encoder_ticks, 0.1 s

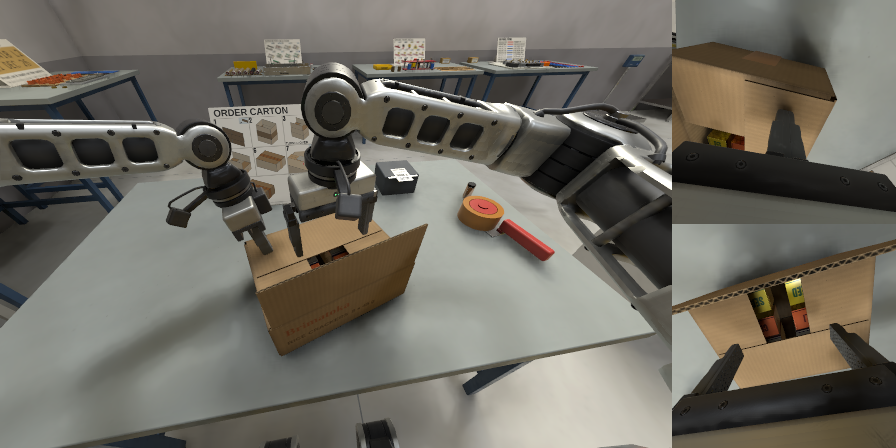R joints 91 24 -79 107 92 -100 66, 389 -43 181, 4 1 -100, -29 96 0, 110. L joints 103 34 -107 99 109 -70 -12, 436 84 124, -6 -21 -98, 95 28 -12, 0. Torso joints 331. Base. Head -8 42. Camera 122 -12 451, 74 -10 -67, -14 -99 0
3082,2315,1154,3261,3097,907,2800,110,3222,2430,832,3175,3285,1251,1909,0,331,0,0,2048,1957,2525

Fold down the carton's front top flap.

3151,2343,1166,3316,3158,904,2838,110,3212,2428,825,3175,3283,1256,1909,0,333,0,0,2048,1957,2526
